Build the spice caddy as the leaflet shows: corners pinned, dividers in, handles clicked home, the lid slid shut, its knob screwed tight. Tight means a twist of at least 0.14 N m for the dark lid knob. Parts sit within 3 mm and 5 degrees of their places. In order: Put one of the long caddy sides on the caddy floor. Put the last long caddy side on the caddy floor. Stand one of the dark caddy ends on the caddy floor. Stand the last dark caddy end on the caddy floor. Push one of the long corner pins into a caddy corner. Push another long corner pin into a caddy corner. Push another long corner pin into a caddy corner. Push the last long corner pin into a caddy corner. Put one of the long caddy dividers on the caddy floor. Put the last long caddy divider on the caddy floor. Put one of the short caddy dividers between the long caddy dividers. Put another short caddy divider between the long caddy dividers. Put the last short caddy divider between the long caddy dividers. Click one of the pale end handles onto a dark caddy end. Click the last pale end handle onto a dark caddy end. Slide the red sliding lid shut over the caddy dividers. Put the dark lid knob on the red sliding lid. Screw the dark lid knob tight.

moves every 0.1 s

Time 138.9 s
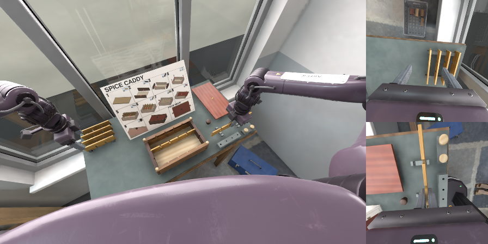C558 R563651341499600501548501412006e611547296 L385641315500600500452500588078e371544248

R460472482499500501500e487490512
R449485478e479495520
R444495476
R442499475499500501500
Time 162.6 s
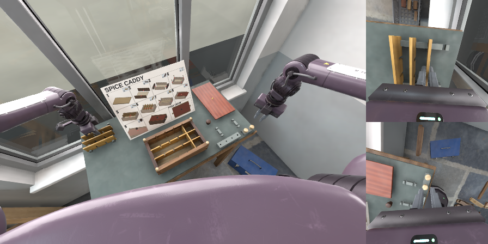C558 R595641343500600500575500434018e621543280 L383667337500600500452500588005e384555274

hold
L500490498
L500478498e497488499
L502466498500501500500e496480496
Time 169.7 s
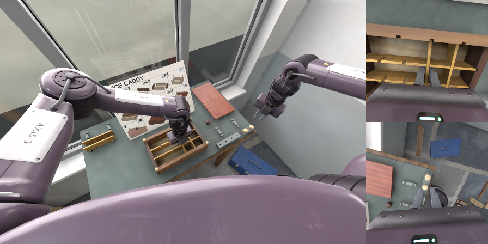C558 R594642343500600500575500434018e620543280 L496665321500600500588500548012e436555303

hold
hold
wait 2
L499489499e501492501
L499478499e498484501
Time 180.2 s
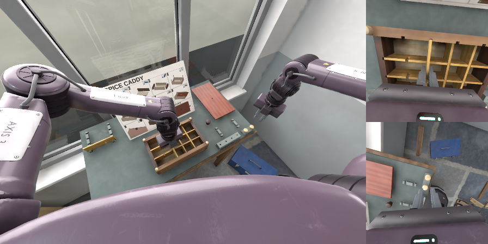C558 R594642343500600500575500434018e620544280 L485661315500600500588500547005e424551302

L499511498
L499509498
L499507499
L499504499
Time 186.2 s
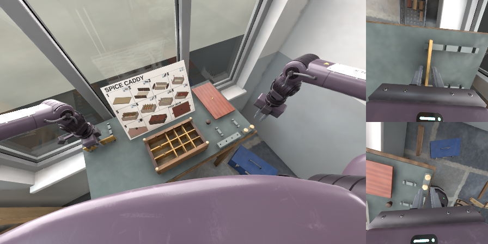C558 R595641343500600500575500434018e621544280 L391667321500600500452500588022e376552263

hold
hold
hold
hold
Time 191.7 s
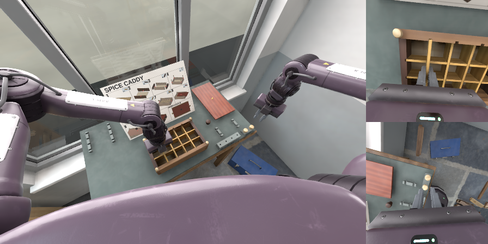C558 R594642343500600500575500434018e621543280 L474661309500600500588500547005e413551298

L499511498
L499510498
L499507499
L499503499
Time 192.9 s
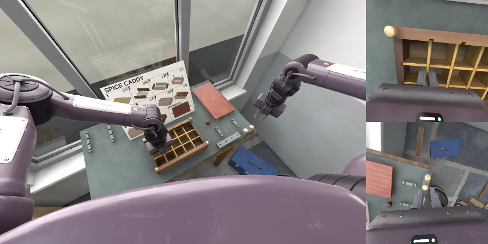C558 R594642343500600500575500434018e620543280 L474665309500600501588500547005e414554298

hold
hold
hold
hold
hold
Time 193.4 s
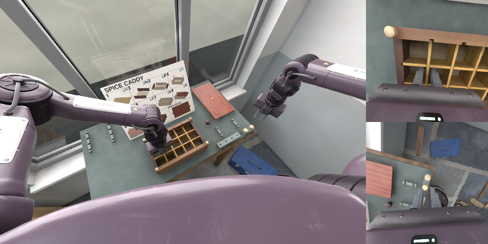C558 R594642343500600500575500434018e621543280 L474665309500600500588500547017e414554298

R500503499504500497514 L499490499e501492501
R501509500508500493500 L499479499e498486500
R503516501513500488500e503508496 L498468498e495480498
R504521502518500484500e503512495 L497464498500502500500
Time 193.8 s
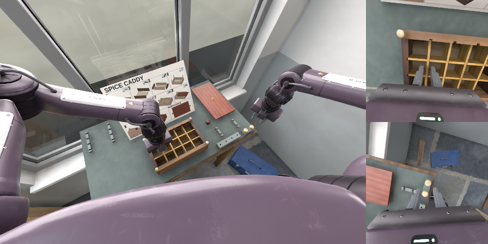C558 R596647344513598515575500434032e622545278 L474655309500600501588500547017e412548298

R504525503522499481500e501514499 L491469496500509500500
R504525504525499479500e497514506 L484478494500516500500
R503522503523500481500e495515511 L474488492500525500500
R501517502519500484500e492518512 L467493490499532500500
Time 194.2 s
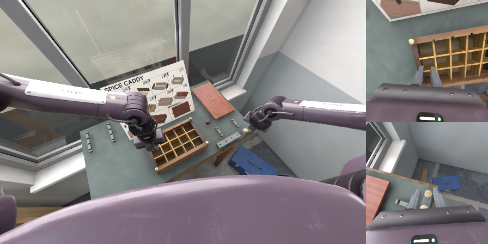C558 R597658346540580545575500434032e621552280 L465647307500600501598500518017e405539293

R501512500513499489500e493513509 L464495488499535500500
R501507499508499493500 L464495487500536500500e470495476
R500502499505500497500 L464494488500536500500e467505472
L464495488500537500500e465508467
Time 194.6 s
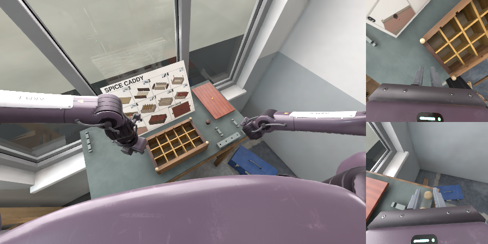C558 R598661346546571553575500434032e619555283 L451644302500600500595500470017e391536282

L463495488500537500500e466510463
L464495488500536500500e472506464
L467495489500533500500e479502467
L472496490500529501500e483506471
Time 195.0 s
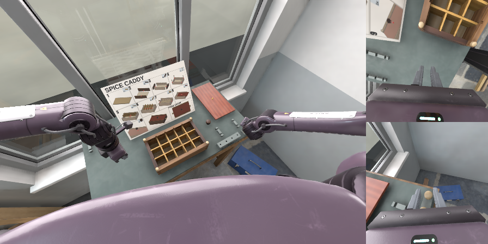C558 R598661347546571553575500434032e620555283 L434642297501600500562500421017e378539266

L480497493500521501500e488507478
L488498496500512500500
L494499497500506500500
hold
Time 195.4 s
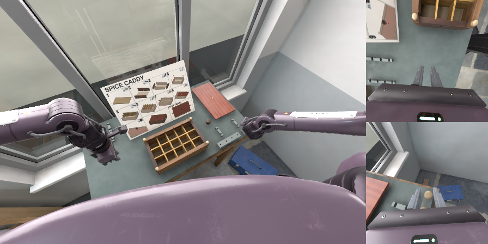C558 R598661347546571553575500434032e620555283 L430641296501600500547500412017e374541258

hold
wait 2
L500500499
R501499499
hold
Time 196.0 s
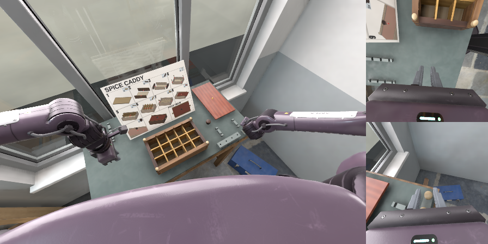C558 R598661347546571553575500434032e620555282 L430641296500600500548500412017e374541258

hold
hold
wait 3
R500506498
R500512498e497508503
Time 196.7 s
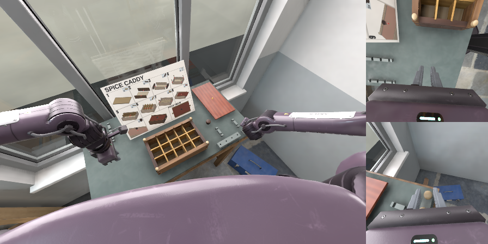C558 R598663347546571553575500434032e619556283 L430641296500600500548500412017e374541259

R500512498
R500509498
R500504499
hold
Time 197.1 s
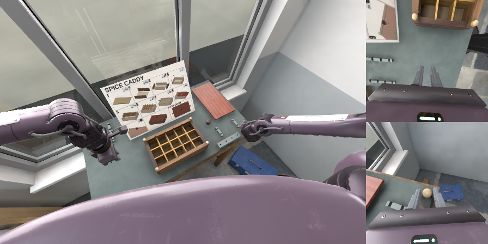C558 R599666346546571553575500434032e618558284 L430642296500600500548500412017e374541259

hold
R500499499500500499469
hold
R500499499500500500500
hold
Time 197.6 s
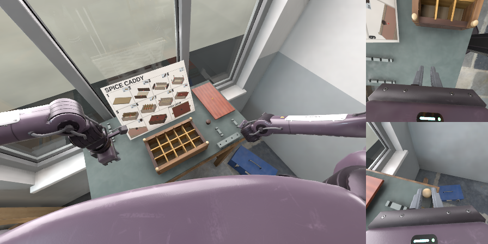C558 R599666346547571553575500434023e618558284 L430642296500600500548500412017e374541259

hold
hold
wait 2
R500489499
R498478499499500501500
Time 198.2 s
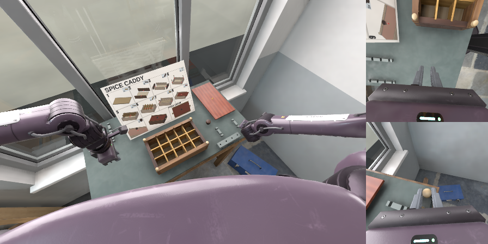C558 R599665346547571553575500434022e619558283 L430642296500600500548500412017e374541258

R491471498496501504500
R482470497491503508500
R468480495484505515500
R455492493477507520500 L500500500
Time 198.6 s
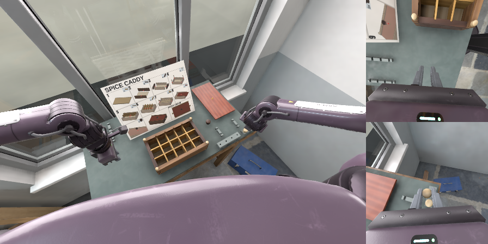C558 R590654346537583542573501432022e620555282 L430642296500600500548500412017e374541259

R447499491474509524500e480499531 L500500500
R442501491473510527500
R440500490474509529500
R439499490476509531500
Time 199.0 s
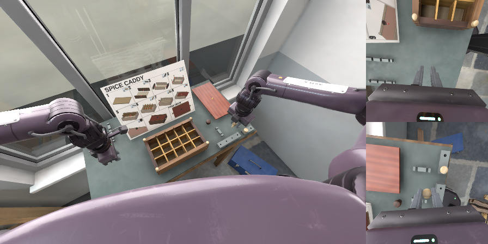C558 R566653342503600502563500422022e613555293 L430641296500600500548500412017e375541258

R439498491477509532500
R439497493478508532500
R442500494480508530500
R449505495483507528500
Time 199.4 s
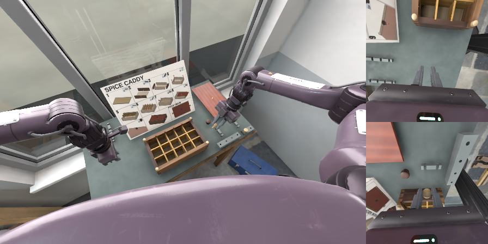C558 R540653339457586473552499415022e605562299 L430641296500600500548500412017e374541258

R464517497489505521500
R479527498494504512500
R490526498497502506500
R497520498
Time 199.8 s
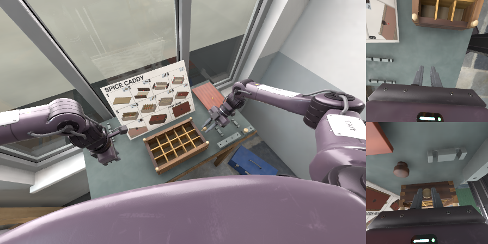C558 R529662338438571466548500412022e598572302 L430641296500600500548500412017e374541258

R499510498
hold
R500499499
hold
hold
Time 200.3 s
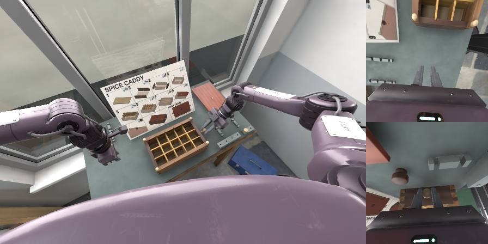C558 R529665338438571466547500412022e596573302 L430641296500600500548500412017e374541258

hold
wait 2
R496499497
R493499496
R493499495
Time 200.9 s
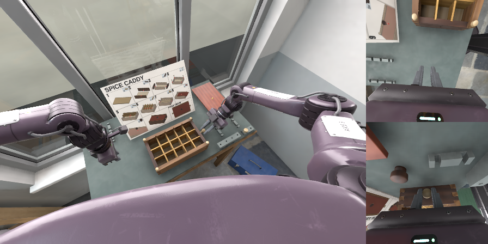C558 R527665338438571466547500412022e596574302 L430641296500600500548500412017e374541258

R494499495
R494499495e498498502
R494499495
R494499496
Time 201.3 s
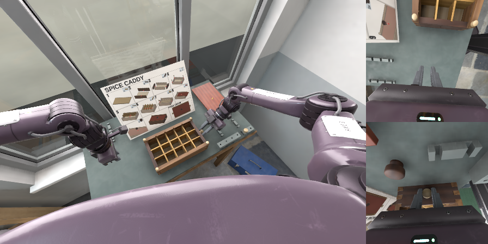C558 R525665336438571466548500412022e597573302 L430642296500600500548500412017e374541258

R495499496
R497499497
hold
R498499498
hold
R498499498500500500514
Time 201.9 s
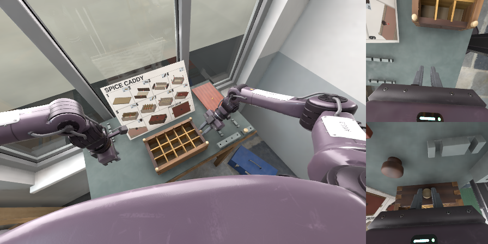C558 R524665336438571466547500412022e597574302 L430642296500600500548500412017e374541258

hold
hold
hold
hold
hold
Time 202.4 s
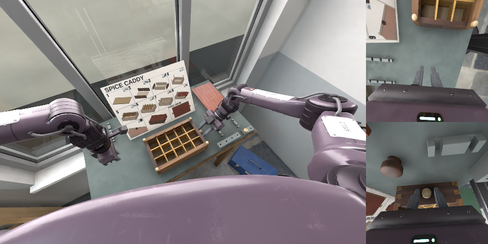C558 R523665335438571466547500412036e597574302 L430642296500600500548500412017e374541258

R502495501
R506491502
R507491503
R506491502
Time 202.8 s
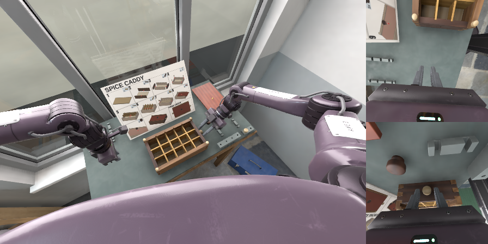C558 R525662337438571467547500412036e598572302 L430642296500600500548500412017e375541258

R504486500
R503479499
R506473499501496499500
R513472499501491497500
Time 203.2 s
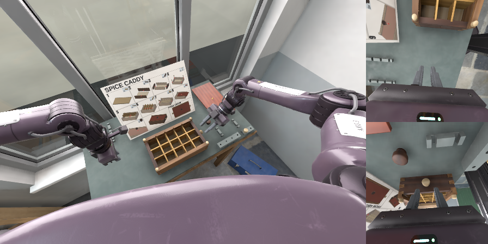C558 R527654337439572465550500413036e601568301 L430642296500600500548500412017e374541258

R526481500503483495500
R539491500506474493500e480470522
R548494502508468493500e474459525
R555494505509466492500e473460521
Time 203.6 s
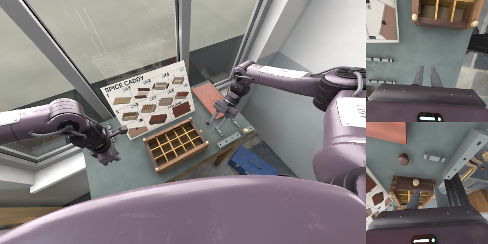C558 R540649337457578455573501431036e595555308 L430642296500600500548500412017e374541258

R558495505511465493500e481467513
R558495505512464495500e490474505
R557495505512463496500e499479500
R557496507513463497500e510486493
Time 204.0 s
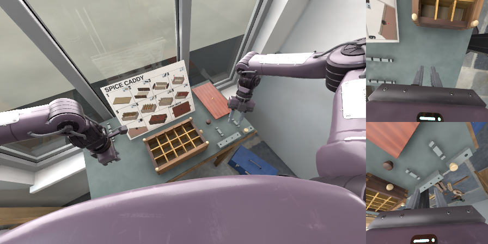C558 R568646340493590456599501485036e593542310 L430641296500600500548500412017e375541258

R556496508513464500500e518485487
R555496507512464502500e525488481
R552495508512464503500e533500474
R551495508512465504500e535505469
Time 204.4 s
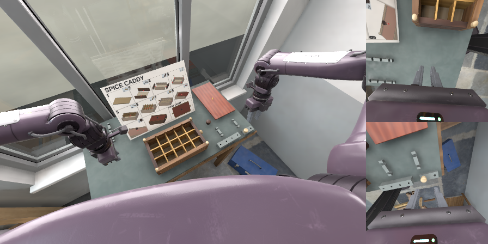C558 R590645344509596473594501534036e605538300 L430642296500600500548500412017e374541258

R551495508511465506500e533507466
R548495508509464508500e530513465
R544495507508467508500e522513471
R538495505506472507500e515509478
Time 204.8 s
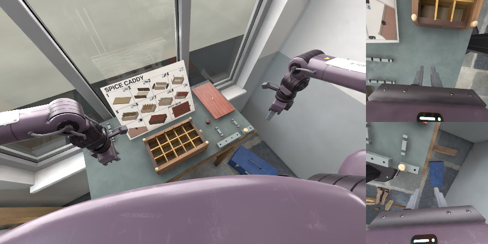C558 R614643348506600495559501581036e618542285 L430641296500600500548500412017e374541259

R526495504504480506500
R515497502502487504500
R506498500
hold
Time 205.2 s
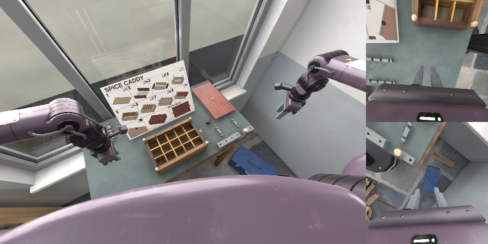C558 R622642350500600500540500592036e620543281 L430641296500600500548500412017e374541258

hold
hold
R499499499500499500500
hold
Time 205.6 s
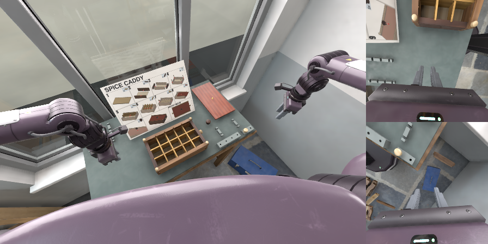C558 R622642350500600499539501592036e620543281 L430641296500600500548500412017e374541259

B502497500
B509489501
B519477502
R502502502 B528467502
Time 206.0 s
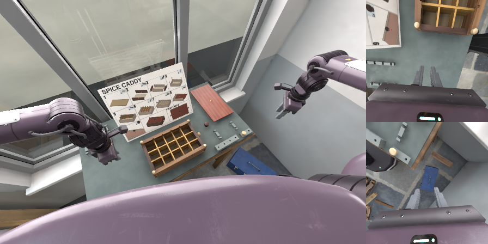C557 R623640351501600500539500592036e621544282 L431642297501600501548500412017e375541259

L505500504499500501500 B533460502
B535457502
B534459503
B530465503
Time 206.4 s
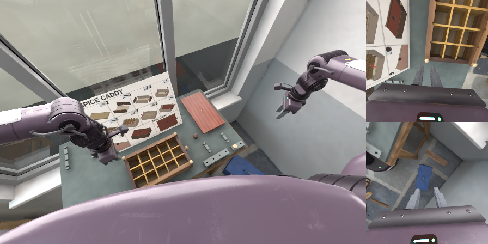C558 R622642349500600499539501592036e617543278 L429641295500600499548500412017e371540256

B523473502
B513483501
hold
hold
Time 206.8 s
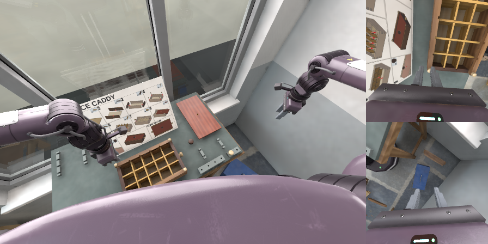C558 R621642348500600499539501592036e620543279 L429641295500600500548500412017e373541257

hold
hold
hold
hold
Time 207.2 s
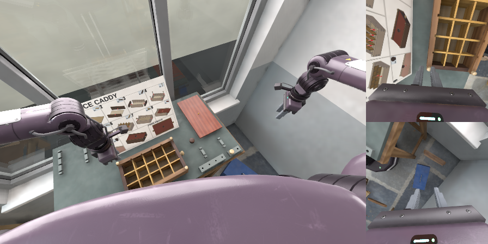C558 R622641350500600500539500592036e621543282 L430641296500600500548500412017e375541260

hold
L499499497
hold
hold
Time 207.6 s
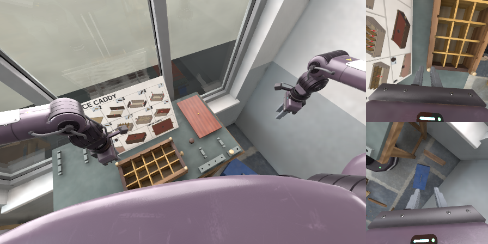C558 R622641350500600499539501592036e621543281 L430641296500600500548500412017e374541259

L510501500501500498514
L523502502502500497500
L537503504503500495500
L549503505504500492500
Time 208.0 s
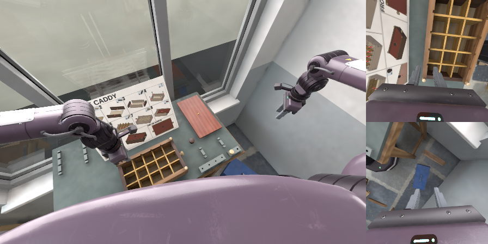C558 R622642350500600499539501592036e620543281 L443643297506600503548500412031e377542265

L557504505505500491500e520506533
L561504505505500491500
L562504505505500490500
L562504506506500490500
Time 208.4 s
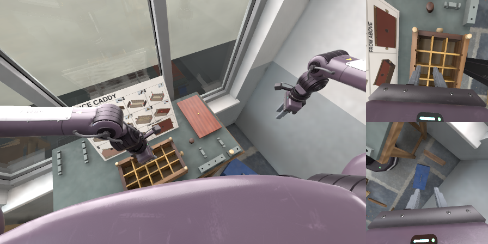C558 R622641350500600499539501592036e620543281 L467644300518598509548499412031e387546280

L562504506506500490500
L562504506506500490500e533517528
L562504506506500490500e536518525
L562504506506500490500e536519522
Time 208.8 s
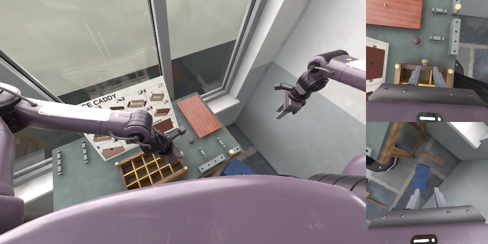C558 R622641349500600499539501592036e620543281 L495647302532593517547500412031e402554292

L562504506506500490500
L561503506506500490500
L561503506505500490500
L561503507505500490500
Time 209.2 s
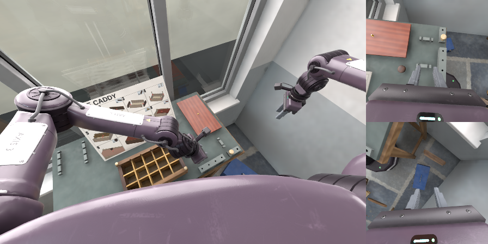C558 R622641349500600499539501592036e620543281 L523648305546586524547499412031e420563299

L561503507506500490500
L561503506506500490500
L558504506506500491500
L553506506506500492500
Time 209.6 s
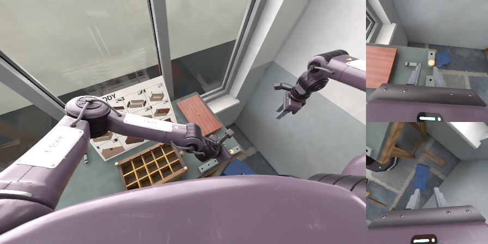C558 R622641349500600499539501592036e620543281 L554651308558575531547499412031e438572300

L538514504504500494500
L522522503503500496500
L508522502
L500517500501500499500
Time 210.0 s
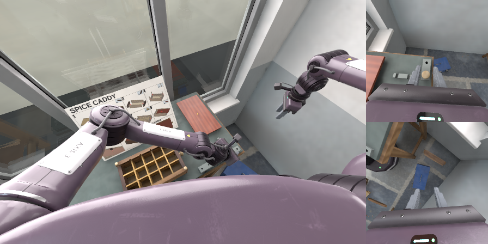C558 R621641349500600499539501592036e620543281 L563659309562571533547500412031e448578297

L498510500
L498503500
hold
hold
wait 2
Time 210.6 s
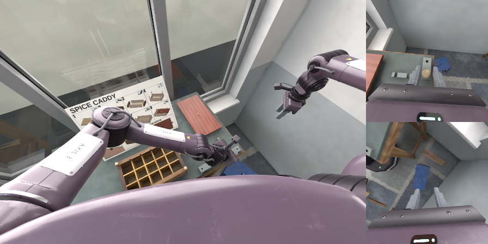C558 R621641349500600499539501592036e620543281 L563661309562571534547500412031e449579297

L498499499
L498499499
hold
hold
L499499499
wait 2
L499505499
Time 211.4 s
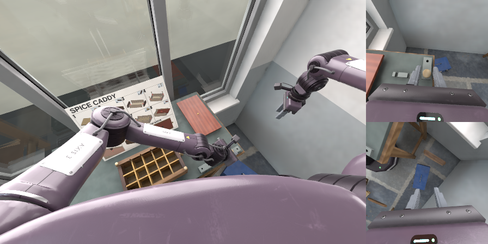C558 R621641349500600499539501592036e620543281 L562661309562571534547500412031e449579297

L499511499
L499512498
L499509498
L499504499
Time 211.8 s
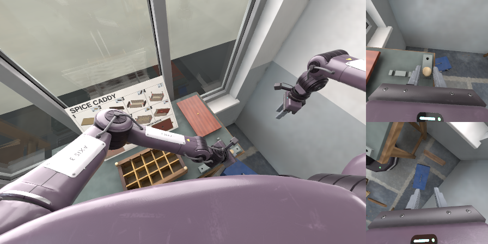C558 R621641349500600499539501592036e620543281 L562665309562571533547500412031e450581296

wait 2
L499499499500500500469
hold
L499499499
hold
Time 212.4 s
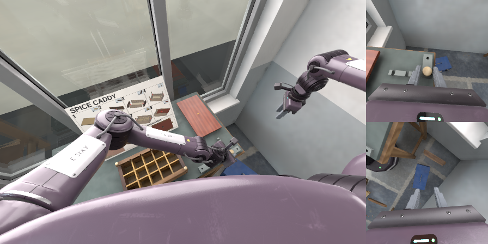C558 R621641349500600499539501592036e620543281 L562666309562571533547500412026e450581295

hold
hold
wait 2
L499489499
L498478499
